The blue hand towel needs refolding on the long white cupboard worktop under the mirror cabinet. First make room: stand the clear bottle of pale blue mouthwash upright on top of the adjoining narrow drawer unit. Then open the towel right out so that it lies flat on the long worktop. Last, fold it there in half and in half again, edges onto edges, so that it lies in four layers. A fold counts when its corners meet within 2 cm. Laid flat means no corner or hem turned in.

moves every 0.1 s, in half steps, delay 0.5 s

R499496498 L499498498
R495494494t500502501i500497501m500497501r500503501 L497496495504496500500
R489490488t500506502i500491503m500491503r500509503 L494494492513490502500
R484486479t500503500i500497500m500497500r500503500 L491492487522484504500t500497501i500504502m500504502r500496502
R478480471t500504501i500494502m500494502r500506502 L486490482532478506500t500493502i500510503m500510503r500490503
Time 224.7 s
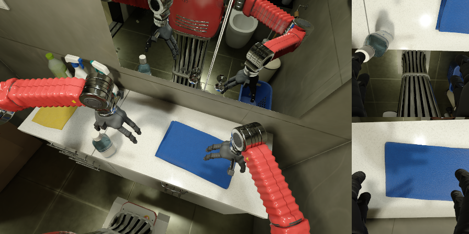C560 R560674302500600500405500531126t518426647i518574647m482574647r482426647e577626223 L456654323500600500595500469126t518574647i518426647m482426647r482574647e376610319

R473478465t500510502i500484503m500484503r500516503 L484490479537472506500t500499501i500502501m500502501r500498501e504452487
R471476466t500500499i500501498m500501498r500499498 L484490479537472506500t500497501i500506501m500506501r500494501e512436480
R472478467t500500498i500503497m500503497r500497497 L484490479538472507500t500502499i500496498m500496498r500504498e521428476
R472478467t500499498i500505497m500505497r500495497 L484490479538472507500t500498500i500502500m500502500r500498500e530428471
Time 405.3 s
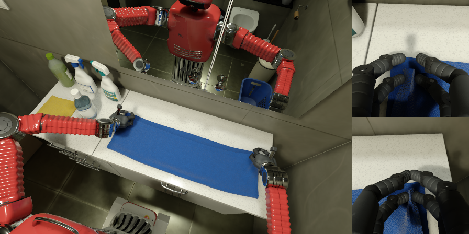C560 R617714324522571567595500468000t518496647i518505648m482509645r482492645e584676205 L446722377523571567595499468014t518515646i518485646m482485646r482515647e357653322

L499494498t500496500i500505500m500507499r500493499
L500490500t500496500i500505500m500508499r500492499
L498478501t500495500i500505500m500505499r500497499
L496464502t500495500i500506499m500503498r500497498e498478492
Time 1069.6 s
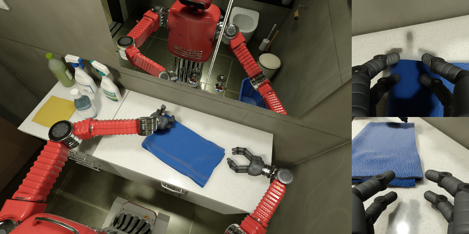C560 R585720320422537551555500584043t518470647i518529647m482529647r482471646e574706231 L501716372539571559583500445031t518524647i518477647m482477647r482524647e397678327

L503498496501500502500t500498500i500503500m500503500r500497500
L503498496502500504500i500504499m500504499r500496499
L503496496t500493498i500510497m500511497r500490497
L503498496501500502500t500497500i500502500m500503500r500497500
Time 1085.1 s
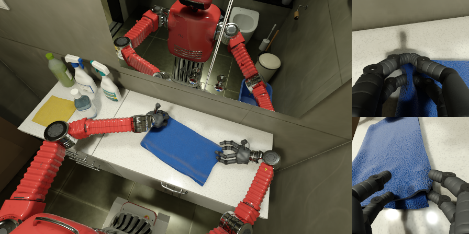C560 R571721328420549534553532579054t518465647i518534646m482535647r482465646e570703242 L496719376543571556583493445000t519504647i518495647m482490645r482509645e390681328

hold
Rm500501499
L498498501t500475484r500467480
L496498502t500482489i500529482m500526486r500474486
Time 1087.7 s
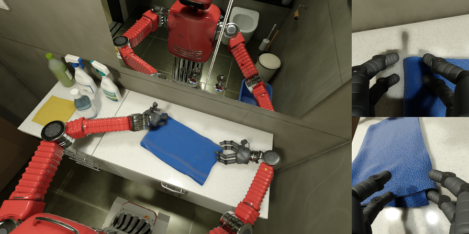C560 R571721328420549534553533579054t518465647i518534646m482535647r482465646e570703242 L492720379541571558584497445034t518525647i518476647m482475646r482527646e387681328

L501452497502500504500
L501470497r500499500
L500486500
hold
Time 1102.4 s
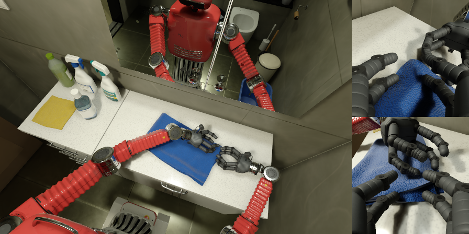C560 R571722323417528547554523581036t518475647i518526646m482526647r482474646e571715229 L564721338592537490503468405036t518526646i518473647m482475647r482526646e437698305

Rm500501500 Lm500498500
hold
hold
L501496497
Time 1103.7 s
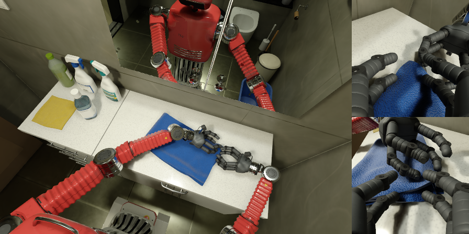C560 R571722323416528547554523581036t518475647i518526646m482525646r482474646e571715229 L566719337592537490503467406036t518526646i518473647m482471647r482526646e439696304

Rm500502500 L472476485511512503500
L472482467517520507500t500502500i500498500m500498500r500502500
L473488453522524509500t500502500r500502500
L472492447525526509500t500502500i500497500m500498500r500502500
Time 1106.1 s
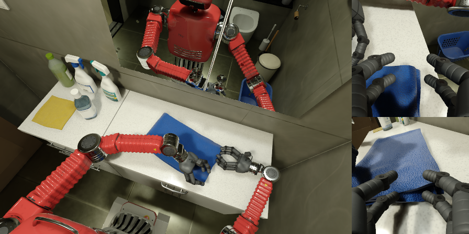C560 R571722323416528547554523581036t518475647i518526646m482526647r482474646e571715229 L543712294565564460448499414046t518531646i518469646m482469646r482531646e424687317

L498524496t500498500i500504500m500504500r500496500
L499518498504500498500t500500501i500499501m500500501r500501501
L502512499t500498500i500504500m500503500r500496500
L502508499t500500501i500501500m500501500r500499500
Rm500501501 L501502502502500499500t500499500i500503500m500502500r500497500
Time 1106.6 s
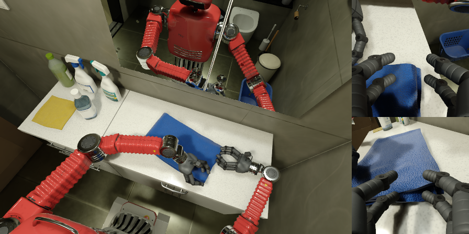C560 R571722323416528547554523581036t518475647i518526646m482526647r482474646e571715229 L543715294567564462448503415044t518530646i518470646m482470646r482530646e423688317

L501500502t500494499i500508498m500508498r500492498
L501498502502500499500t500497500i500501500m500502500r500499500
L502498504t500496499i500506499m500506499r500494499
L502496504502500499500t500490497i500515496m500515496r500485496
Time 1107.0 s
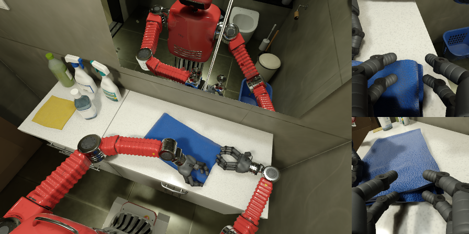C560 R571722323416528547554523581036t518475647i518526646m482526647r482474646e571715229 L543720294568564464448507415041t518529646i518472647m482472646r482528647e422691317

L503496501t500498501i500501501m500500501r500499501
L503498501502500499500t500501501i500499501m500499501r500501501
Rm500502500 L501498502t500497500i500504500m500504500r500496500
L502498504t500498500i500499501m500500501r500501501
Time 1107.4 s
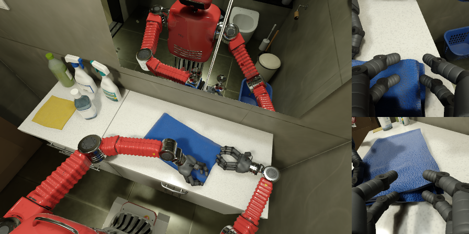C560 R571722323417528547554523581036t518475647i518526646m482526647r482474646e571715229 L544721294568564465448508415030t518524646i518478646m482477646r482522646e422691317

Lt500497499i500504499m500503499r500496499
L503496501t500491497i500513495m500512495r500487495
L502496504498500501500t500499501i500500501m500500501r500500501
L502496504t500502501i500499501m500498501r500501501
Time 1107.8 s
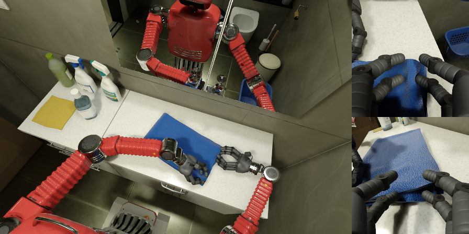C560 R571722323417528547554523581036t518475647i518526646m482526647r482474646e571715229 L544721295568564465448509415019t518520646i518484645m482483645r482516645e422691317

L502498504498500501500t500497500i500505499m500506499r500494498
L503498501498500501500t500499501i500498501m500499502r500501501
L501498502498500501500t500498499i500503499m500502499r500497499
Lt500492497i500511496m500512495r500487495
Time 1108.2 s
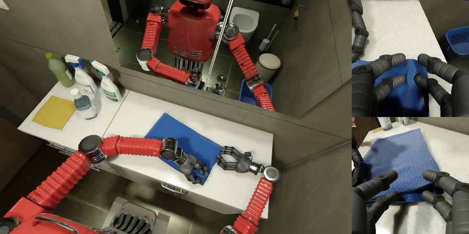C560 R571722323417528547554523581036t518475647i518526646m482526647r482474646e571715229 L545721296568564465448509415012t518516645i518488645m482487644r482513645e423691317

Lt500500501i500496502m500498502r500503502
Lt500502502m500496503
Li500491503m500495502r500506502
Rm500502500 Lm500496501
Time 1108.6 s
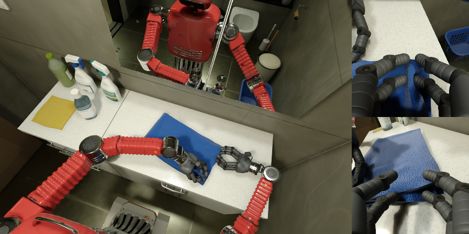C560 R571722323417528547554523581036t518475647i518526646m482526647r482474646e571715229 L545720297568564464448507415006t518513645i518492644m482489645r482511645e424691316

Lr500501500
Lr500499500
hold
hold
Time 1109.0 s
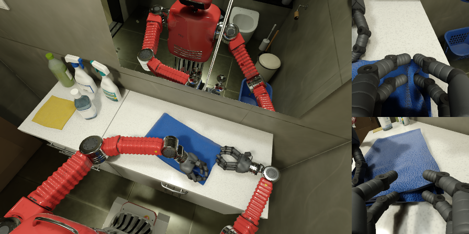C560 R571722323417528547554523581036t518475647i518526646m482526647r482474646e571715229 L545720297568564464448507415006t518512646i518490646m482488646r482512647e424691316

Rm500501500
L502498499
Lm500499500
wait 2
L498498496t500502500i500498500m500498501r500501500
L497498495498500501500
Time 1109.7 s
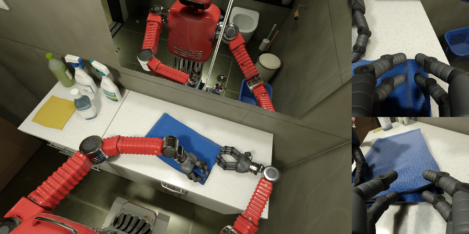C560 R571722323416528547554523581036t518475647i518526646m482526646r482474646e571715229 L545720297568564464448507415012t518514647i518486647m482485647r482514647e424691316

L497498495t500504500i500496500m500495500r500504499
L497498495498500501500t500501500i500499500m500497500r500502500
Rm500502501 L496498493498500501500t500504500i500496500m500494500r500504500
L496498493498500501500t500501500i500498500m500497500r500502500
L496498493498500501500t500505500i500495500m500494500r500505500
L497498495498500501500t500501500i500498500m500497500r500502500
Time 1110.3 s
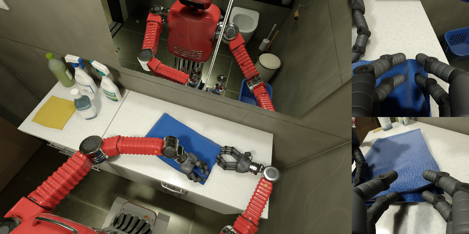C560 R571722323416528547554523581036t518475647i518526646m482526646r482474646e571715229 L545720297568564464448507415014t518515647i518485647m482484647r482515647e424691316

L496496493496500502500t500504500i500496500m500494499r500505500
L496496493t500502500i500498500m500497500r500502500
L496498493t500505500i500495500m500494500r500505500
L496498493498500501500t500502500i500498500m500498500r500502500
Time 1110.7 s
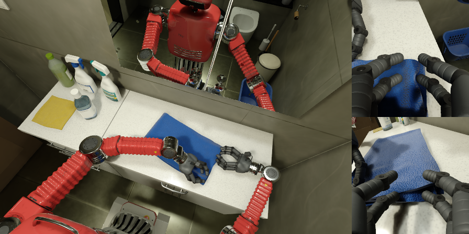C560 R571722323416528547554523581036t518475647i518526646m482526647r482474646e571715229 L544721296567564463448505415021t518519647i518482647m482479647r482518647e423692316

L497496495496500502500t500504500i500495500m500495500r500504500
L497496495495500503500t500502500i500498500m500498500r500502500
L497496495496500505500t500505500i500495500m500495500r500505500
L497496495494500505500t500502500i500498500m500498500r500502500
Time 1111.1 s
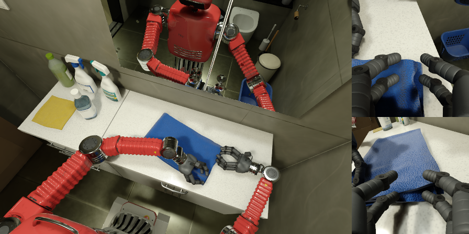C560 R571722323416528547554523581036t518475647i518526646m482526647r482474646e571715229 L544720294567564462448503415028t518522647i518478647m482474646r482522647e423692316

Lt500504500i500495500m500496500r500505500
Lt500506500i500493500m500493499r500507500
Lt500506500m500493499
Lm500493500
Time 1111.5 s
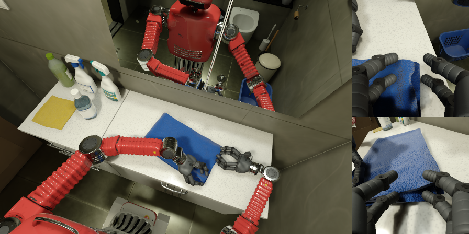C560 R571722323417528547554523581036t518475647i518526646m482526647r482474646e571715229 L543720293566564460448500414037t518526647i518474647m482470647r482526647e423692316

Lm500496500
hold
hold
L498498496m500500501
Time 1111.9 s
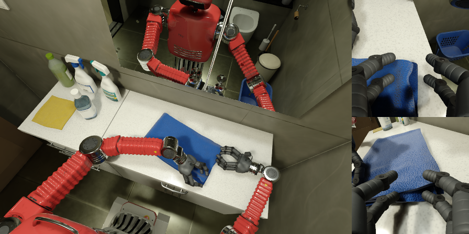C560 R571722323417528547554523581036t518475647i518526646m482526647r482474646e571715229 L543720293564564459448497415046t518531647i518469647m482466646r482531647e423692316

L497498495m500501501
L496498493
L496498493m500502501
L495498491m500502500
L495498491m500503500e496494505
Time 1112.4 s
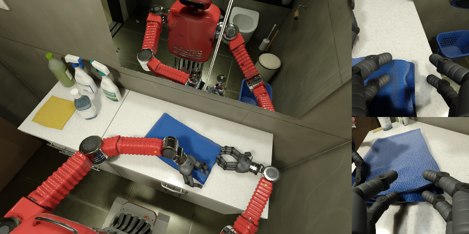C560 R571722323417528547554523581036t518475647i518526646m482526647r482474646e571715229 L543720293564564459448497415054t518535647i518465647m482461646r482535647e423692316

Rm500502500 L495498491m500503500
L496498493m500503500
L497496495
Lm500503500
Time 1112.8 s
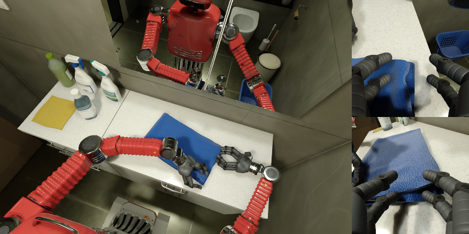C560 R571722323417528547554523581036t518475647i518526646m482526647r482474646e571715229 L542720292564564459448497414054t518535647i518465647m482462647r482535647e423692316

hold
hold
L498498496
L497498495m500503499
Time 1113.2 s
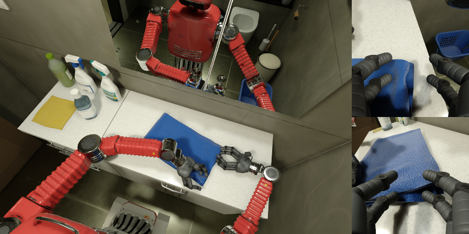C560 R571722323416528547554523581036t518475647i518526646m482526646r482474646e571715229 L541720291564564459448497414054t518535647i518465647m482463647r482535647e422691317

L496498493
L495498491
L496498493
L497498495498500501500
L497496495m500501500
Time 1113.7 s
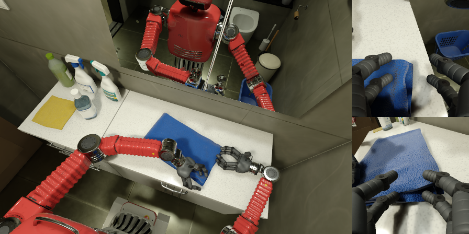C560 R571722323416528547554523581036t518475647i518526646m482526646r482474646e571715229 L541720290564564459448497415054t518535647i518465647m482465647r482535647e422691317

hold
L499498498
hold
hold
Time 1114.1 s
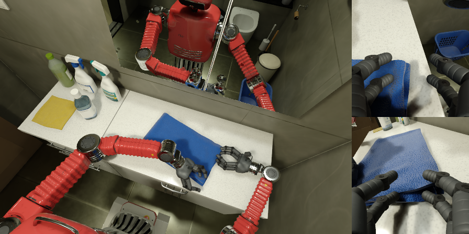C560 R571722323416528547554523581036t518475647i518526646m482526646r482474646e571715229 L540720289565564459448497414054t518535647i518465647m482466646r482535647e421691318

Lm500500501
L499496498
R499496498 L499492498
R501492497 L499488498
R503486496 L500480500
R504482495m500501501 L497474504502498499500t500499500i500501500m500502500r500499500
R510480493m500500501 L489468517501490497500m500501500
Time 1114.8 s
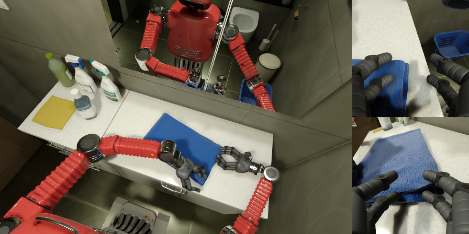C560 R571722323416528547554523581036t518475647i518526646m482526646r482474646e571715229 L540720289564564458448496415054t518535647i518465647m482466647r482535647e421691318

R515480490502500499500t500499500m500499500 L478466536500480496500t500498500i500502500m500502500r500498500
R519484497503500494500 L470464551500472496500t500497499i500504499m500505499r500496499
R522490507508500489500t500498500i500501500m500500499r500499500 L466460560501468493500t500493499i500510498m500511498r500490498
R523498518512498485500t500499500 L464460561501468493500t500498500i500502500m500502500r500498500
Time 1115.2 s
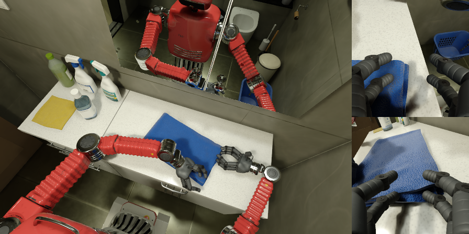C560 R571720322416528547554524581036t518475647i518526646m482527647r482474646e572714229 L540717289564564458448496414054t518535647i518465647m482466647r482535647e421690318

R525502523516498478500t500499500i500502500m500501500r500498500 L463462564500466496500t500496500i500506500m500506499r500494500
R524502524516500478500t500499500m500501500 L465462563500466496500t500500501i500499501m500497501r500501501
R520502521513500482500m500501500 L466462560501466493500i500500501m500499500r500500501
R514502513508500489500 L471466553502472495500t500500501r500501500
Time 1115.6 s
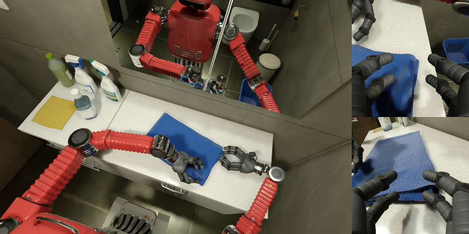C560 R575717322417530548554520581036t518474647i518526646m482526647r482474646e573712230 L536711298572562470463498407048t518532646i518468646m482469647r482532646e414685322

L477476539501480497500t500499500
L490486519499488498500
L497494504
hold
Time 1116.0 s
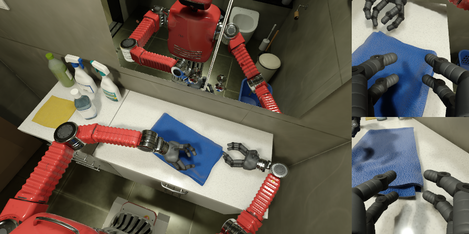C560 R580718327421536550555504583040t518472647i518528647m482527647r482473647e572707235 L528703312580559489486499401040t518528647i518473646m482473646r482527646e402679326

R500496500
hold
hold
R498494496499506498500 L493496513501498502500i500501499
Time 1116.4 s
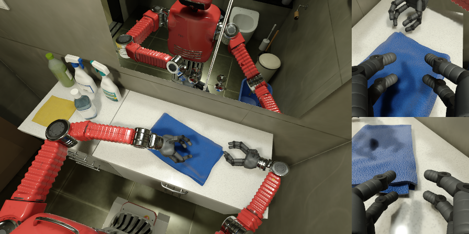C560 R581719328422537551555501583040t518472647i518528647m482528647r482472647e572706238 L525699319582557499499499400041t518528647i518471647m482472646r482528646e395675327

R498490496498512496500m500501500r500499500 L485496532501494502500t500498499i500503499m500501500r500499500
R497482495495520494500 L474496559501490502500t500497499i500504499m500503499r500497499
R493476495492528493500t500499500i500501500 L467498580499486503500t500493498i500510498m500509498r500491498
R492472493492534493500 L462496596500484504500t500498500i500502500m500502500r500498500
